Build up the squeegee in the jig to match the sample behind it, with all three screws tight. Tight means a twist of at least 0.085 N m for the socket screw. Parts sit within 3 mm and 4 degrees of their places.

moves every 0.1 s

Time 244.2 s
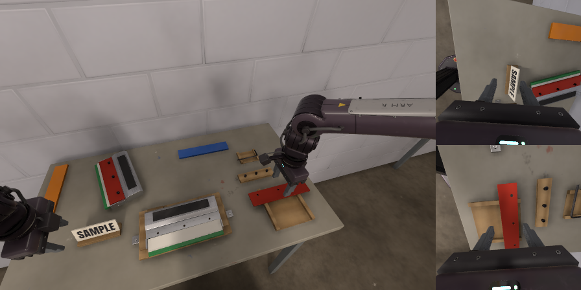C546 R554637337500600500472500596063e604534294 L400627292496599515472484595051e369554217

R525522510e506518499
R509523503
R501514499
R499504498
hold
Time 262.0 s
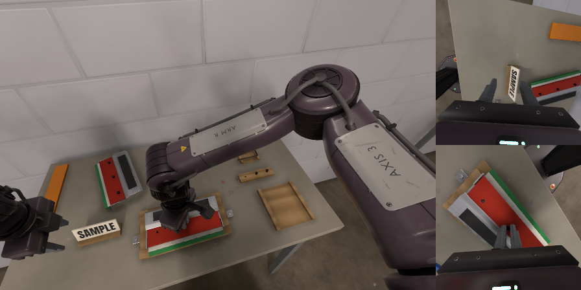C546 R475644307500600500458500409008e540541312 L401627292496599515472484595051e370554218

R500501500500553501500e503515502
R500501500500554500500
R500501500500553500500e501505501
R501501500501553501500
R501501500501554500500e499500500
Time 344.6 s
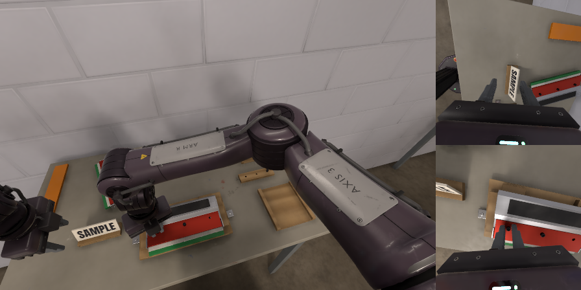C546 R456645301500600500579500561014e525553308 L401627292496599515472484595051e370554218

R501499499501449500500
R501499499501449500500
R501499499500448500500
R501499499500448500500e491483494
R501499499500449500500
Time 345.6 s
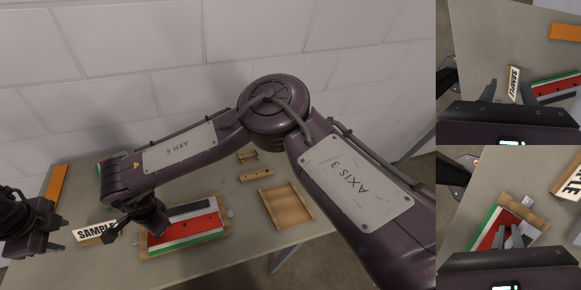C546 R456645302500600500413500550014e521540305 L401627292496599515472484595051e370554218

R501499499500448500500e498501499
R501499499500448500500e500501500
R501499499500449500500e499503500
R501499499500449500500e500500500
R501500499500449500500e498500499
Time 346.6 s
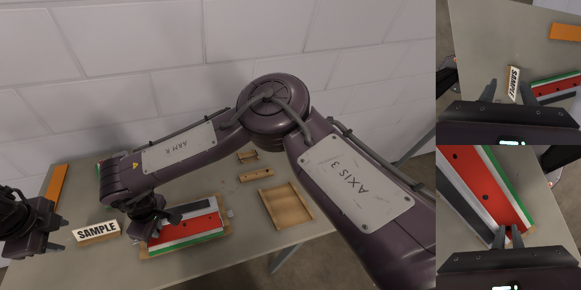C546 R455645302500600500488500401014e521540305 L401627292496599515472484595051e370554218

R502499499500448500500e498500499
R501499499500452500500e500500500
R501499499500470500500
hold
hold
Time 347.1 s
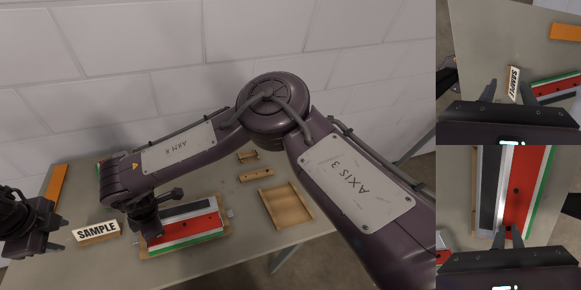C546 R456645302501600500551500414014e521539304 L401627292495599515472484595051e370554218

R501500499500500500486
hold
hold
hold
hold
hold
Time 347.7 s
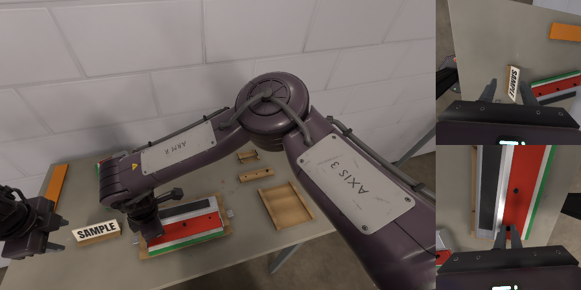C546 R455645302501600500552500414009e521539304 L401627292495599515472484595051e370554218

R501499500500504501500
R501499500500523501500
R501499499500542500500
R501499499500551500500
R501499499500552500500
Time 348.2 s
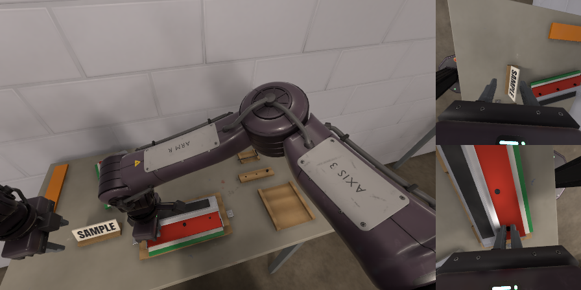C546 R456645301500600500500500400009e523545306 L401627292496599515472484595051e370554218

R501499499501552500500
R501499499501553500500e501511502
R501499499500553501500e501506501 Le499499501
R501499499500552501500e500500500
R501499499500552500500e498501499
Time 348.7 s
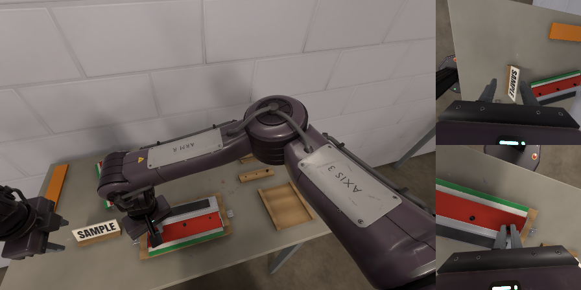C546 R456645302500600500416500446009e524550307 L401627292496599515472484595051e370554218

R501499499500552500500e498501499
R501499499500553500500e498499499
R501499499500553500500e498501500
R501499499501552500500e498502500
R501499499501552500500e498503500
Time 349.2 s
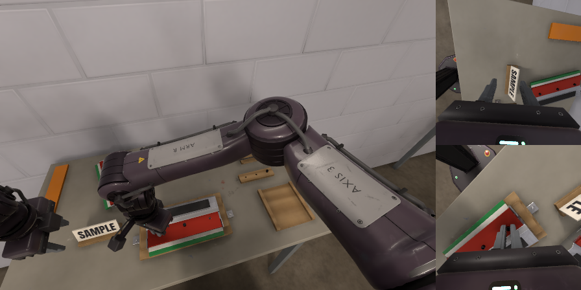C546 R456645302500600500409500541009e524550307 L401627292496599515472484595051e370554218

R501499499500553500500e498499499
R501499499500553501500e500499501
R501499499500553501500e499500499 Le500499501
R501499499500550500500e498500499
R501499499500538500500e497499497
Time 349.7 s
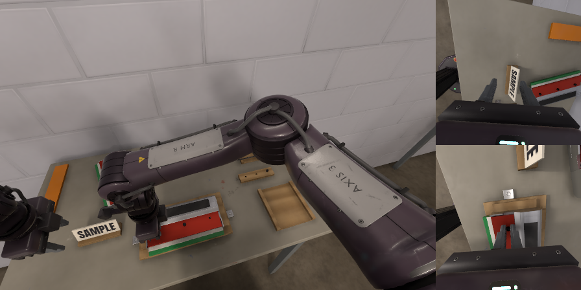C546 R455645302500600500484500599009e524550307 L401627292496599515472484595051e370554218

R501499499500525500500
R501499499500520500500
R502499499500519500500e500503499
R502499499500519500500e498497500
R502499499500518500500e497495498
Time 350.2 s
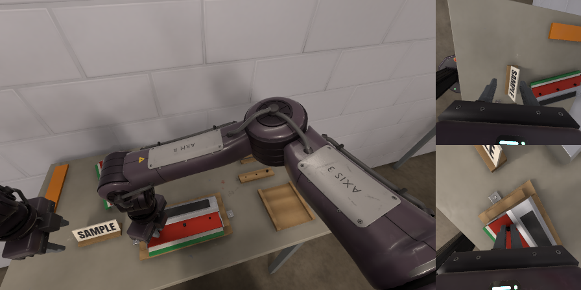C546 R456645301500600500525500597009e524550307 L401627292495599515472484595051e370554218

R501499499500518500500
R501499499500519500500
R501499499500519500500
R501499499500518500500e498499500
R501499499500518500500e497493499 Le500499502
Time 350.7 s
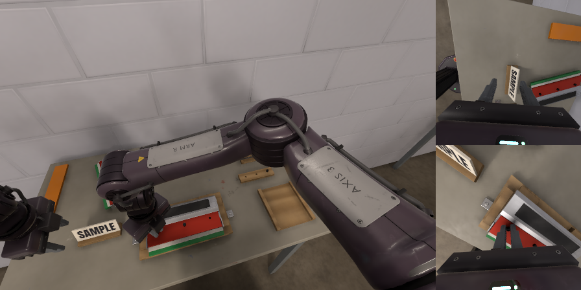C546 R455645302500600500557500582009e524550307 L401626292495599515472484595051e370554218

R501499499500518500500
R501499499500518500500
R501499499500518501500
R501499499500518501500
R501499499500517500515
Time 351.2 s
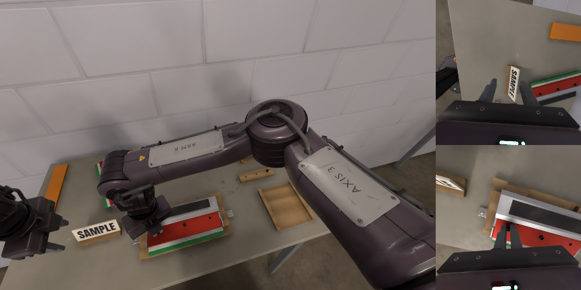C546 R455645302500600500581500558008e525552307 L401627292496599515472484595051e370554218

R501499499500511500506
hold
hold
R502500499
hold
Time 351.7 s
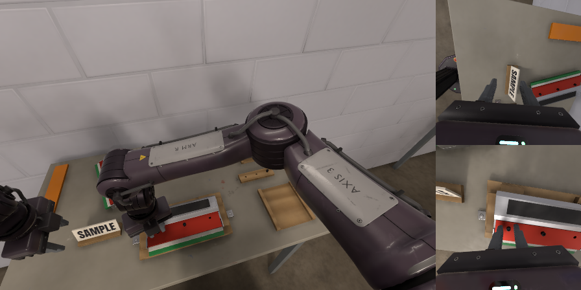C546 R455645302500600500587500550023e525553308 L401627292496599515472484595051e370554218

hold
hold
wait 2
R501489499e498490500
R502479500500499500506e499481499
R509475504500493500500e507474502
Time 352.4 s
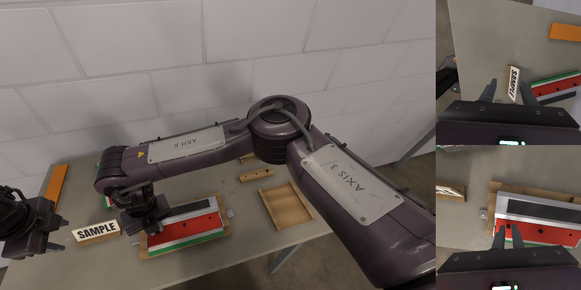C546 R456640302500600500586500550014e525548308 L401627292496599515472484595051e370554218

R518477509500486500500e513471503
R527485516500478500500e521475505
R533495519500472500500e526482506
R535499521500469500500
R536499521500469500500
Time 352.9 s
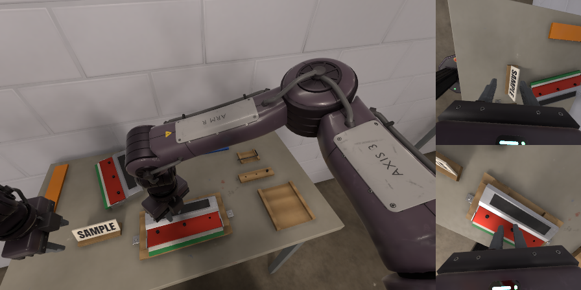C546 R470634311500600500557500582020e538536311 L401627292495599515472484595051e370554218

R536499521500469500500
R536499521500468500500
R536499522500469500500
R536499522501469500500
R536500521501468500500
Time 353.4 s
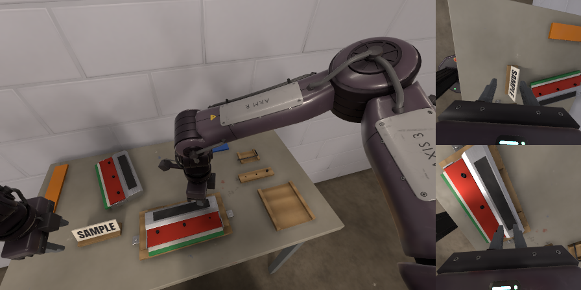C546 R489634323500600500501500600020e554530311 L401627292496599515472484595051e370554218

R536499521500468499500
R536499522500469499500
R536499522500469500500
R536499521500468500500
R536499521500468500500e523503497
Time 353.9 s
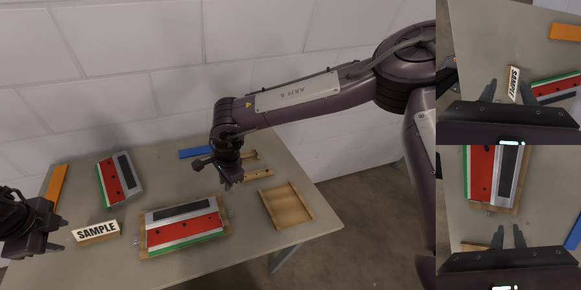C546 R508634336500600500444500583020e566525309 L401627292496599515472484595051e370554217

R536499522500469500500e526511499
R537500522500469500500e525514499
R536500522501468500500e523511497
R536500521501468500500e518510497
R536499521500469500500e516509497
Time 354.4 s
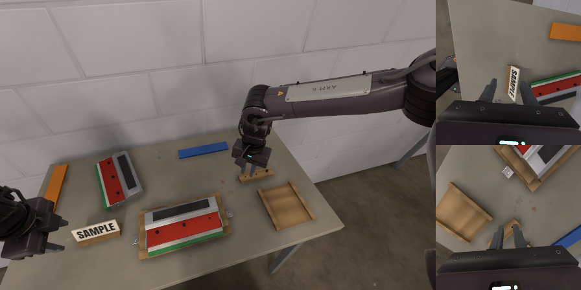C546 R527634348500600500407500536020e580530307 L400627292495599515472484595051e369554217

R536499521500469500500e514509497
R535500521501468500500e511510498
R534502520501469499500e509511499
R529511517500474499500e504515502
R523521513500481500500e500518504
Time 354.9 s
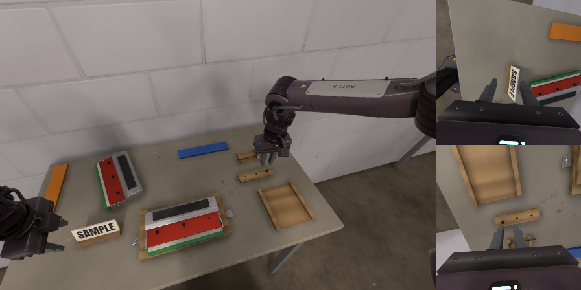C546 R545636360500600500402500481020e587536306 L400627292495599515472484595051e369554217

R513525507501490500500e499520504
R504524501501496500500e498520504
R500515499e497511503
hold
hold
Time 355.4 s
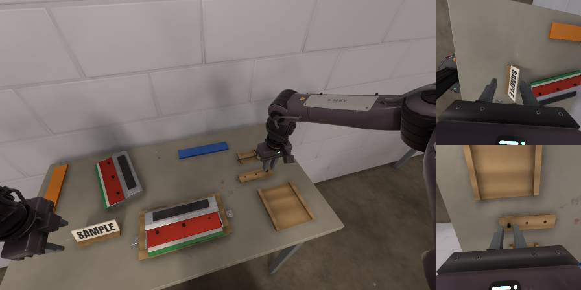C546 R548646362500600500404500471020e587543307 L400627292495599515472484595051e369554217

hold
R500504499
R500508499
R500509499
R500508499
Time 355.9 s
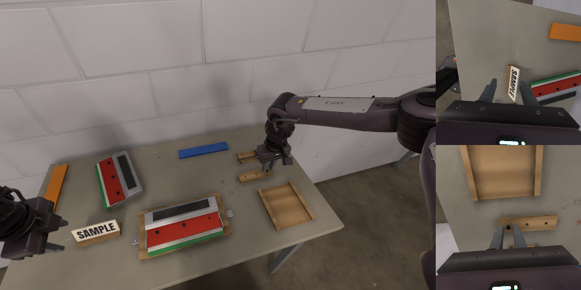C546 R548649362500600500404500471020e586544307 L400627292495599515472484595051e369554217

R501504499
hold
hold
R501500499500500500480
hold
hold
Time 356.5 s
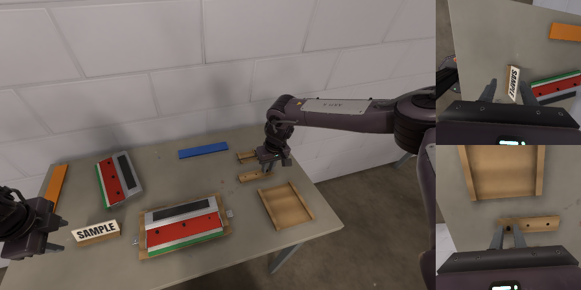C546 R548650362500600500404500471018e586545308 L400627292495599515472484595051e369554217

R501499498
hold
hold
hold
hold
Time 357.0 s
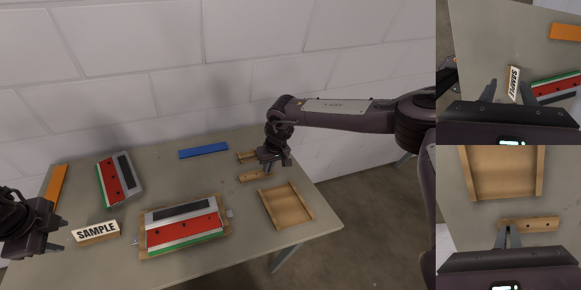C546 R548650362500600500404500471008e586545308 L400627292495599515472484595051e369554217

R500490499
R500479499
R497467496500499500500
R493462492500496500500
R487472487500482500500
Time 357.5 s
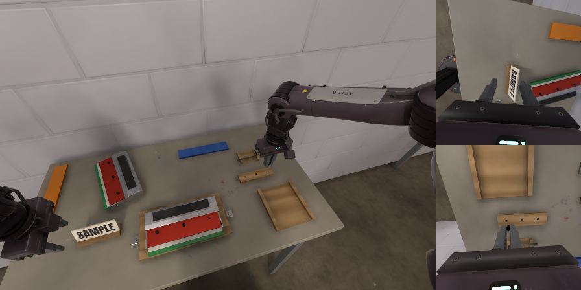C546 R546638360500600501405500469008e588539306 L400627292495599515472484595051e369554217

R482487482499468500500
R477496478499463500500
R475499476500462500500e490489502
R474500474500462500500
R473499474500462501500
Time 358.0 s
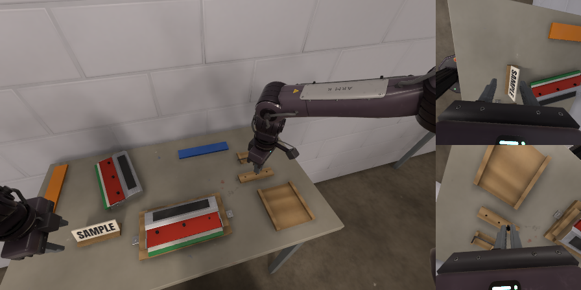C546 R533634349501600500446501416008e585532306 L400627292495599515472484595051e369554217

R474499475500462501500
R474499475500462500500
R474500475500462500500
R474499475500462500500
R474499475499462500500
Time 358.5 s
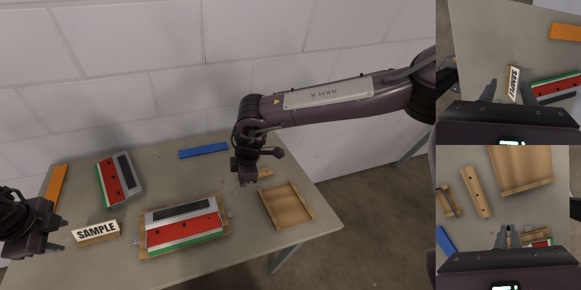C546 R520634337500600500509500400008e578528307 L400627292495599515472484595051e370554217

R474499475499462500500e477490503
R474500475500462501500e476490502
R474500475500462501500
R474499474500463500500
R475499475500463500500
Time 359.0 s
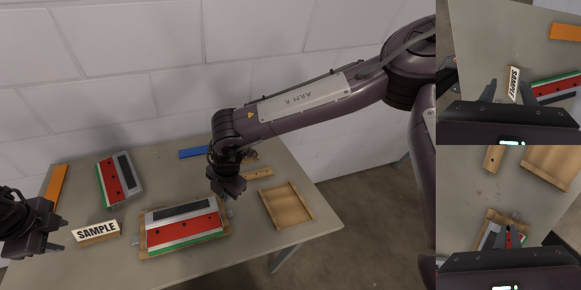C546 R504634322500600500578500437008e565523308 L400627292495599515472484595051e370554217

R477500478500462500500
R481502481500465500500
R486508485500478501500
R491512490500491501500
R496508495
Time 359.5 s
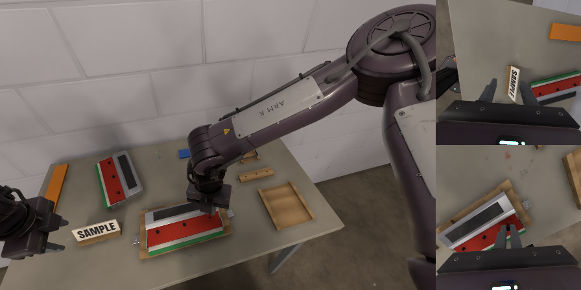C546 R494637313500600500598500482008e554522309 L401627292496599515472484595051e370554218

R500502498
R501500499500500500500
hold
hold
R502501499
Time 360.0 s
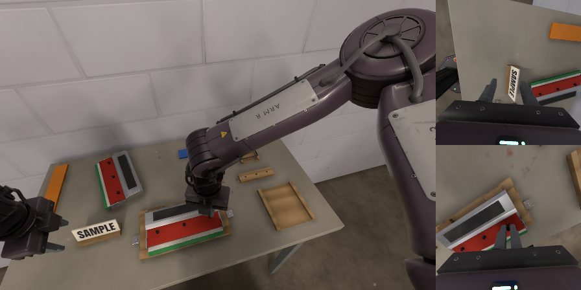C546 R493638313500600500598500483008e553523309 L401627292496599515472484595051e370554218

R502504499
R502505498
R501505498
R501505499
R501505499
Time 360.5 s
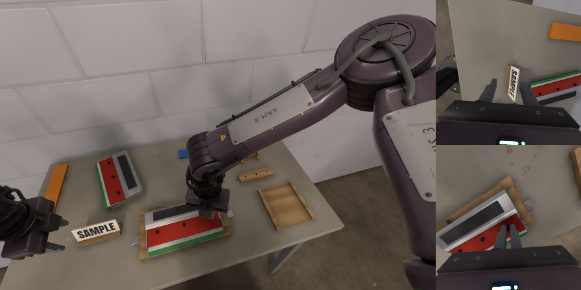C546 R494641312500600500598500483008e552525310 L401627292495599515472484595051e370554218

R501505499
R501505499
R501505499
R501503499
R501501499
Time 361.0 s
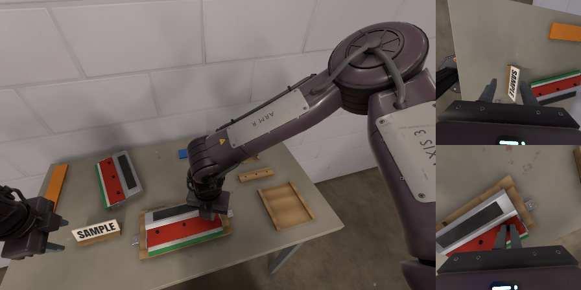C546 R494644312500600500598500483008e552526310 L401627292495599515472484595051e370554218

hold
hold
R501500499500522500500
R501500499500545500500
R501500499500553500500
R501500499500554500500
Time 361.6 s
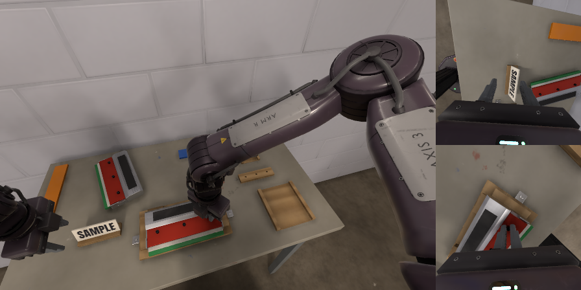C546 R494644312500600500582500443008e555531312 L401627292496599515472484595051e370554218

R501500499500554500500e507515504
R501500499500554500500
R501500499500553500500
R501500499500553500500
R502500499500554500500
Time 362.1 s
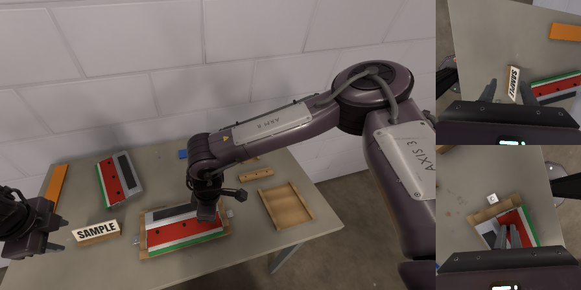C546 R494644312500600500494500400008e559540313 L401627292496599515472484595051e370554218

R502500499500554500500e503512501
R501500499500553500500
R501500499501553500500
R501500499500554500500
R501500499500553500500e502506501
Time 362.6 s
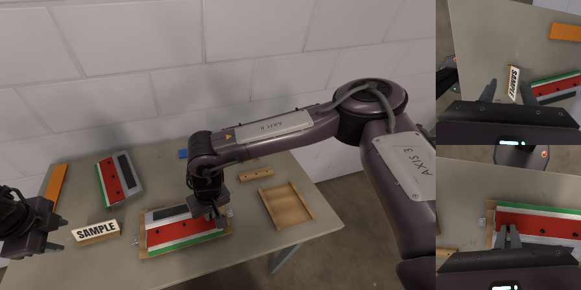C546 R494643312500600500407500463008e562547314 L401626292496599515472484595051e370554217

R501500499500553500500e498501500
R501500499500553500500e498500500
R501500498500554500500e498499500
R501500498500554500500
R501500499500553500500e498500500
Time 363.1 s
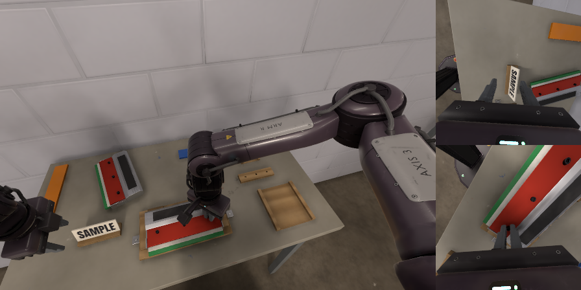C546 R494644312500600500414500551008e562548314 L401627292496599515472484595051e370554218

R501500499500553500500e498499500
R501500499500553500500e498499500
R501500499500554500500e498500500
R501500499500554500500e499503500
R501500499500553500500e498500500
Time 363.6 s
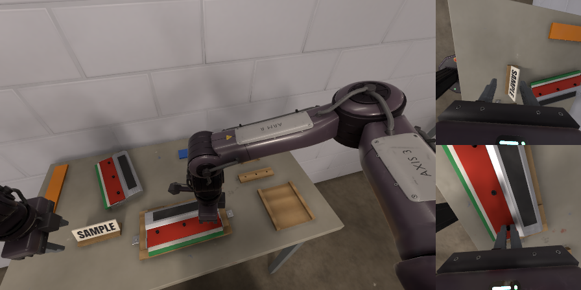C546 R494644312500600500509500600008e562547314 L401627292496599515472484595051e370554218

R501500499500553500500
R501500499500553500500e500505500
R501500499500554500500e498500500
R501500499500550500514
R501500499500531500506
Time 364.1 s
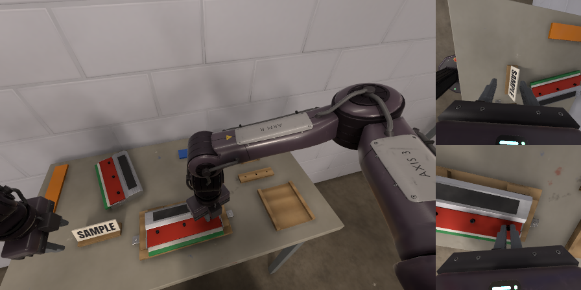C546 R494644312500600500588500547008e562549314 L401627292496599515472484595051e370554218

R501500499500511500500
hold
hold
hold
hold
hold
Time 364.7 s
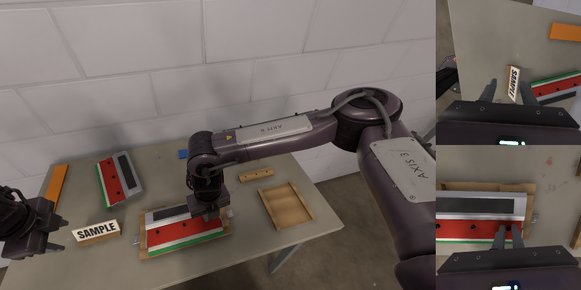C546 R494644312500600500593500538014e562550314 L401627292496599515472484595051e370554218

R501499500500477500500e496492500
R501499500500454500500
R501499499501446501500e494485499
R501499498500446501500
R501499499500446500500
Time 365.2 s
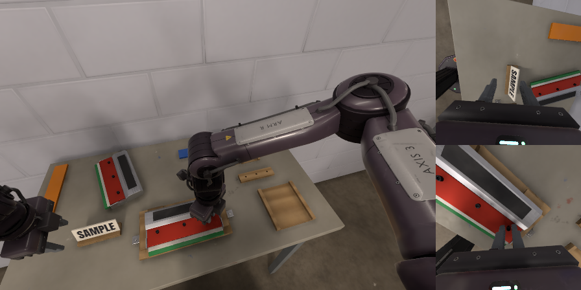C546 R494644312500600500541500591014e561543314 L401626292496599515472484595051e370554218

R501500499500446500500e493487499
R501500500500446500500
R501499499500446500500e492485498
R501499499500446500500
R501499499501446500500e492484497
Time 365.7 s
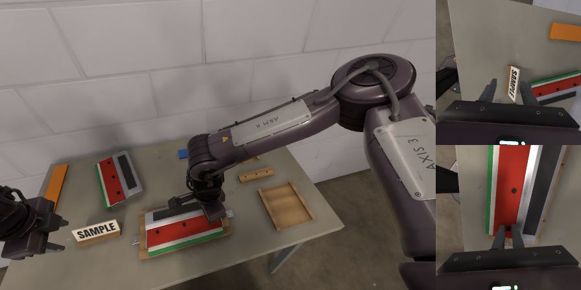C546 R494644312500600500443501582014e557536313 L401627292496599515472484595051e370554218

R501499499500446500500
R502499499500446500500e489483495
R501500499500446501500
R501499499500447501500
R501499499500446500500
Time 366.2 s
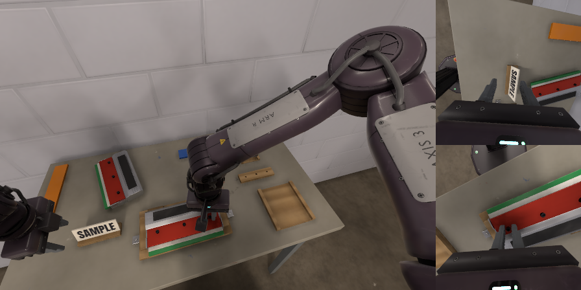C546 R494644312500600500400500494014e552527310 L401627292496599515472484595051e370554218

R501499500500446500500
R501499499500446500500e493493497
R501499499500446500500e498497499
R501500499500446500500e498500500
R501500499500446500500e500501501
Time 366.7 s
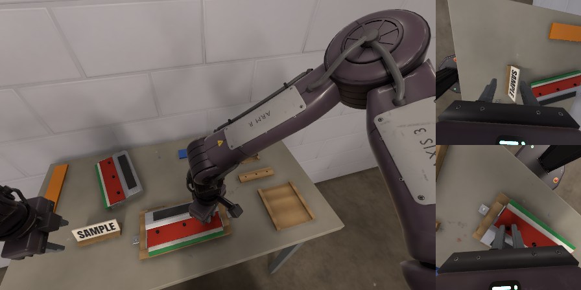C546 R494644312501600500445500416014e549523309 L401627292496599515472484595051e370554218

R501499499500446501500e499500500
R501499499500446501500e500501500
R501499499500446500500e499502500
R501500499500446500500e496499499
R501499500500446500500e498500500
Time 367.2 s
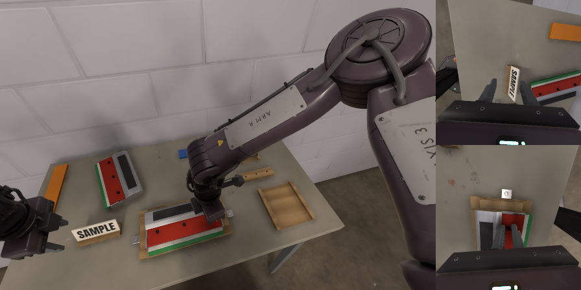C546 R494644312500600500553500415014e549523308 L401626292495599515472484595051e370554218

R502499499500446500500
R502500499500446500500
R501499499500450500500
R500499499500469500500
hold
